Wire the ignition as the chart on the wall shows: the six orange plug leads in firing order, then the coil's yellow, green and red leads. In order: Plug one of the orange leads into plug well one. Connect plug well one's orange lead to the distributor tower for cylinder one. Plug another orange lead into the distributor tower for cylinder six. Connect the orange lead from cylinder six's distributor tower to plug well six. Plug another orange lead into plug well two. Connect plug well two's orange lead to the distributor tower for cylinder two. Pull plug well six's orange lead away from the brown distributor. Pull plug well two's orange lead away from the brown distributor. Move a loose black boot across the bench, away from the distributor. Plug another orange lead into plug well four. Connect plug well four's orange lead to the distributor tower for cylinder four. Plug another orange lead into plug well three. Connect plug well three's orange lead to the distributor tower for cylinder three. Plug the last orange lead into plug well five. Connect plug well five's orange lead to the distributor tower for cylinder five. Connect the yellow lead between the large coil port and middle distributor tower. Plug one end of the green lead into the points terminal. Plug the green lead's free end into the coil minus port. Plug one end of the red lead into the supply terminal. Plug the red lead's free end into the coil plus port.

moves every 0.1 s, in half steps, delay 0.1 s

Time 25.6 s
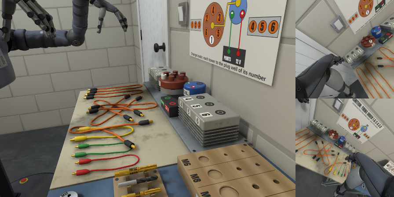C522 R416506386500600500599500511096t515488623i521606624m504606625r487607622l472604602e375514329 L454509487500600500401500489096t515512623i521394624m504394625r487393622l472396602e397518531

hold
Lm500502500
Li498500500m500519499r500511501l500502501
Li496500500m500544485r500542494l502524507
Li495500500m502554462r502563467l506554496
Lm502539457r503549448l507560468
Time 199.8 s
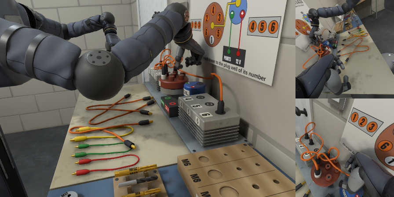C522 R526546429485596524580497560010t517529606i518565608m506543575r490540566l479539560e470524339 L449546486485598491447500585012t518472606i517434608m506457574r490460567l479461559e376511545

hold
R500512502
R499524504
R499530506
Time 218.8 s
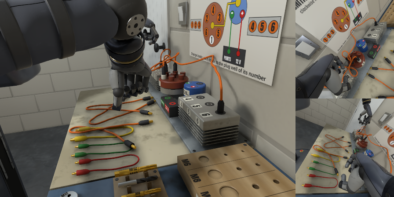C522 R477545351483598503514499599011t517528607i517566607m506543574r490540566l479539559e423507277 L492528456500600499406501533012t517472606i517434608m506456575r490460566l478461559e422491529

L499526449504552499500
L498524451505552497500
L496526450505552497500
L496528450505552497500
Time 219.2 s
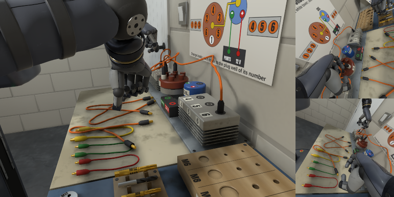C522 R477545351483598503514499599011t517528607i517566607m506543574r490540566l479539559e423507277 L491534445502600503426500567012t517472606i517434608m506456575r490460566l478461559e427493525

L495530448503552497500
L495536446503554497500
L495544446503554495500
L494552443502552492500
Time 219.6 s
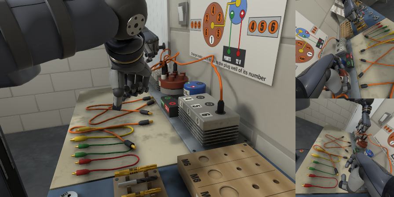C522 R477545351483598503514499599011t517528607i517566607m506543574r490540566l479539559e423507277 L491542433506600504458499591012t517472606i517434608m506456575r490460566l478461559e434499518

L494556440502552492500e529534459
L494560440502554492500e530532453
L496562442500554492500e530542447
L495566446499552494500
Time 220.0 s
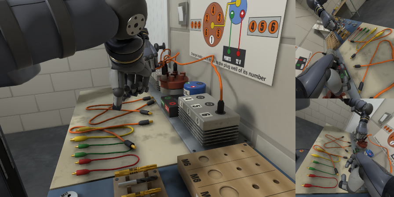C522 R477545351483598503514499599011t517528607i517566607m506543574r490540566l479539559e423507277 L490555420513599501497500600012t517472606i517434608m506456575r490460566l478461559e440508508

L495566454497548493500
L495570464495546493500
L497572477495542495500
L499570487493534496500
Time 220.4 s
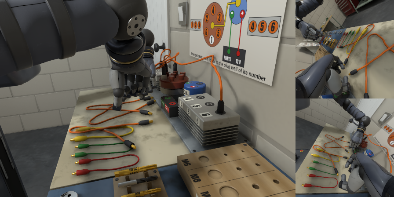C522 R477545351483598503514499599011t517528607i517566607m506543574r490540566l479539559e423507277 L489570411516598493531502595012t517472606i517434608m506456575r490460566l478461559e443519498

L499544496495520497500
hold
hold
hold
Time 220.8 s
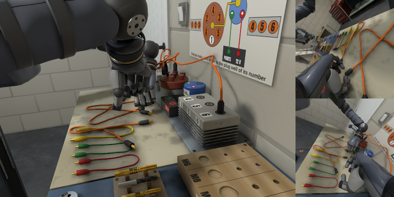C522 R477545351483598503514499599011t517528607i517566607m506543574r490540566l479539559e423507277 L489576411516598489540504592012t517472606i517434608m506456575r490460566l478461559e442523495

hold
hold
L502500500
hold
L502498500
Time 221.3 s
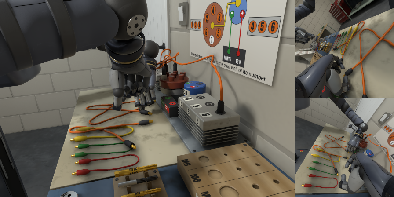C522 R477545351483598503514499599011t517528607i517566607m506543574r490540566l479539559e423507277 L489576411516598489539503592012t517472606i517434608m506456575r490460566l478461559e442523495

hold
L500500500
L498502500
L497512497
L495524495500502500500e501504494
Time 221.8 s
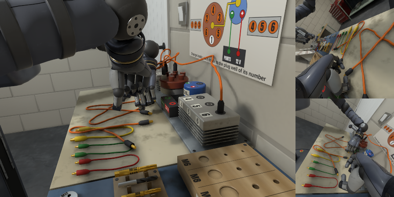C522 R477545351483598503514499599011t517528607i517566607m506543574r490540566l479539559e423507277 L489576411516598489539503592012t517472606i517434608m506456575r490460566l478461559e442523495

L495528497
L496524499
L498516502
hold
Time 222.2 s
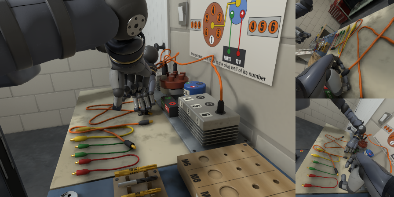C522 R477545351483598503514499599011t517528607i517566607m506543574r490540566l479539559e423507277 L488581410516598489540504592012t517472606i517434608m506456575r490460566l478461559e442525494

hold
hold
Lt501495500i501505500
hold
Li501505500
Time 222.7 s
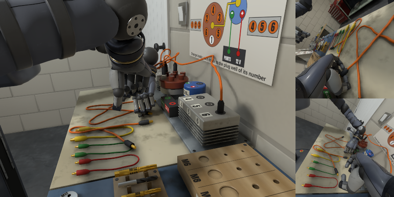C522 R477545351483598503514499599011t517528607i517566607m506543574r490540566l479539559e423507277 L488582410516598489540503592009t517470606i518436608m506456575r490460566l478461559e442525494

Li500505500
Lt500499500i500505500
Lt500499498i501504497m500500499
Lt501489494i502511492m500500497r500500497l500499498
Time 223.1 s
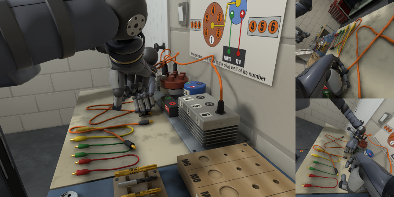C522 R477545351483598503514499599011t517528607i517566607m506543574r490540566l479539559e423507277 L488581410516598489540503592005t518468606i518441608m506456574r490460566l478461559e442525494

Lt502481489i504518487l501500497
Lt502480489i504518488m500500497r500500497l501499497
Lt503479489i505521487m500500497r500500497l501499498
Lm500500497r500500497l501500498
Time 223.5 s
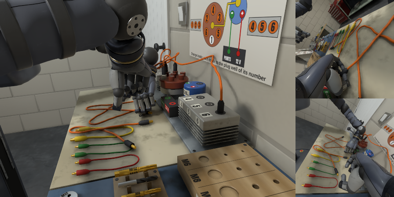C522 R477545351483598503514499599011t517528607i517566607m506543574r490540566l479539559e423507277 L489582410516598489540503592002t518466605i518442607m507456570r490460562l479460556e442525494

Lm500500497r500500497l500500498
Li505521485m500500497r500500497l500500498
L500496500
L500490500m500500497r500499498l500499498
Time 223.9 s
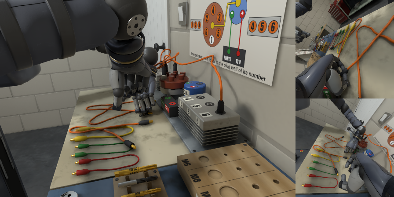C522 R477545351483598503514499599011t517528607i517566607m506543574r490540566l479539559e423507277 L489581410516598489540503592002t518466605i518442608m507456567r490460559l479460553e442525494

L499486504500496500500
L494482509502492500500
L488478520502484498500m500499498r500499499l500499499
L478476536500472498500
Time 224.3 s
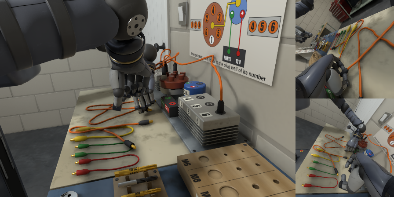C522 R477545351483598503514499599011t517528607i517566607m506543574r490540566l479539559e423507277 L487578412517598491534502594002t518466605i518442608m507456564r490459557l478459552e441523499

L471476549501462496500
L467476558501456496500r499499499
L464476562501452496500
L464478564503448497500
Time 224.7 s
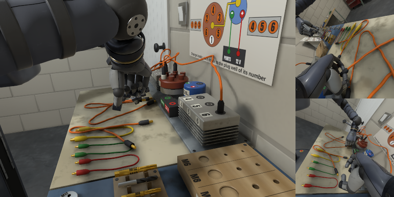C522 R477545351483598503514499599011t517528607i517566607m506543574r490540566l479539559e423507277 L481572425522597499503501600002t518466605i518442608m507455563r490458556l478458551e431518516

L464480564503448495500
L462484565503448495500
L461488567503448497500
L463490568503446497500
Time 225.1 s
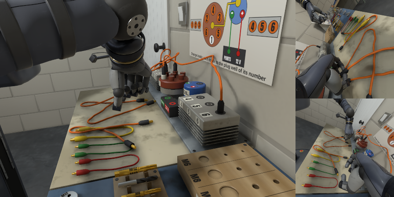C522 R477545351483598503514499599011t517528607i517566607m506543574r490540566l479539559e423507277 L473569439525596510464500593002t518466605i518442608m507455563r489458556l478458551e418516529

L465494568503446497500e443502537
L467494567503446495500
L469496569503446497500
L473500570505446497500
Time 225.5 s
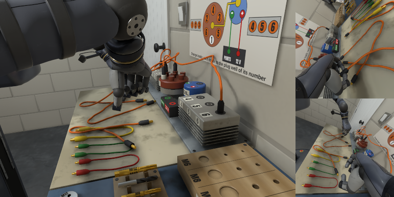C522 R477545351483598503514499599011t517528607i517566607m506543574r490540566l479539559e423507277 L465567455521595521430500572002t518466605i518442608m507455563r489458556l478458551e406517536

L481506572505446497500
L491512570505446497500
L493518570506446499500
L489524569506446499500
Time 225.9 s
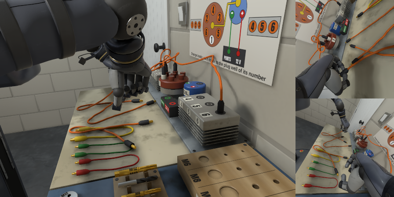C522 R477545351483598503514499599011t517528607i517566607m506543574r490540566l479539559e423507277 L462569471513594531407500538002t518466605i518442608m507455563r489458556l478458551e399519538

L479526561506448499500e487510501
L466526552506454499500
L453528539506462501500
L440530522504474501500
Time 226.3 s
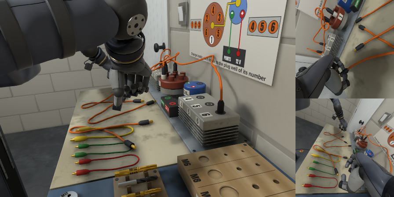C522 R477545351483598503514499599011t517528607i517566607m506543574r490540566l479539559e423507277 L454575482501593537400500504002t518466605i518442608m507455563r489458556l478458551e394522539

L449528508502484500500
L473528502
L494522501
L500510500502500500500
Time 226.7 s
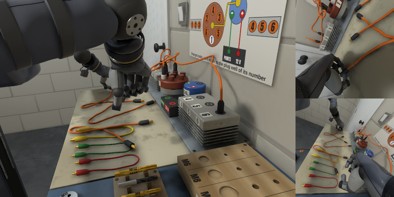C522 R477545351483598503514499599011t517528607i517566607m506543574r490540566l479539559e423507277 L447581484499593537400500497002t518466605i518442608m507455563r489458556l478458551e391525539

hold
hold
hold
hold
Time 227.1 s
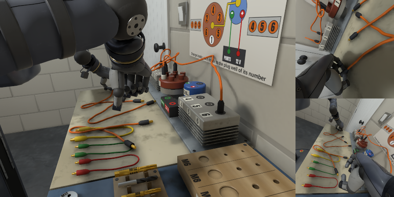C522 R477545351483598503514499599011t517528607i517566607m506543574r490540566l479539559e423507277 L447581484499592538400500497002t518466605i518442608m507455563r489458556l478458551e391525538

Lt501488494i503513492
Lt500499500i500502500
Lt500501500i500499500
Lt500503501i500498500
Lt500504501i500498499
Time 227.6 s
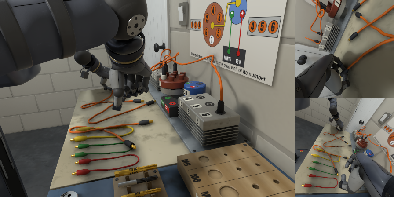C522 R477545351483598503514499599011t517528607i517566607m506543574r490540566l479539559e423507277 L447581484499592538400500497005t518467606i518440609m507455563r489458556l478458551e391525538

Lt499507500i499493499m500501502r500501502l500501501
Lt499507500i499492499m500501506r500500504l501502503
Lt499503500i499495500m500502507r500501503l501502506
Lm500500506r500501506l500500504
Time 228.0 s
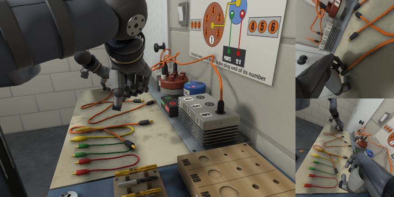C522 R477545351483598503514499599011t517528607i517566607m506543574r490540566l479539559e423507277 L447581484499592538400500497015t517475606i517432608m507456567r490458559l478460553e391525538

Lt500499500m500500505l500500503
Lr500501505l500500502
Lm500500502r500500502
L500492500r500500502
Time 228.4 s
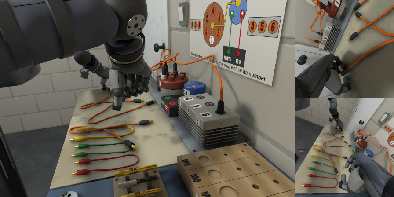C522 R477545351483598503514499599011t517528607i517566607m506543574r490540566l479539559e423507277 L447581484499592538400500497015t517474607i517432608m507457573r490460565l478460558e391525538

L500472500m500500501l501500501
L500450500
L502450500
L502472500l500501501
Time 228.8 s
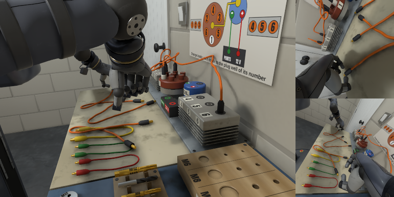C522 R477545351483598503514499599011t517528607i517566607m506543574r490540566l479539559e423507277 L448574483499593538400500497015t517474607i517432608m507457574r490460566l479460559e392522539

L502490500
hold
hold
hold
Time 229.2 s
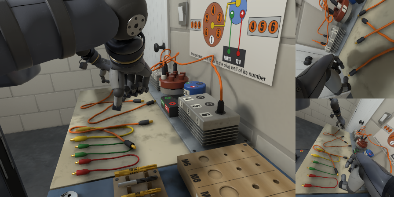C522 R477545351483598503514499599011t517528607i517566607m506543574r490540566l479539559e423507277 L448571484499592538400500497015t517474607i517432608m507457574r490460566l478461560e392522539

hold
L498502500
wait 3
R506508530499522504500 L525484507489518502500
R512514560501546506500 L550468515479538504500
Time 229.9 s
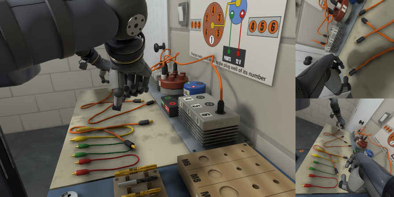C522 R478546351483598503516500599011t517528607i517566607m506543574r490540566l479539559e424508278 L448572483499593537400499499015t517474607i517432608m507457574r490460566l478461560e390520541

R513516572503556507500 L563458522475546503500
R512516570503556507500 L563456520472546504500
R514516568503556505500 L550456515474546507500
R514516568505556505500 L532456511474546507500
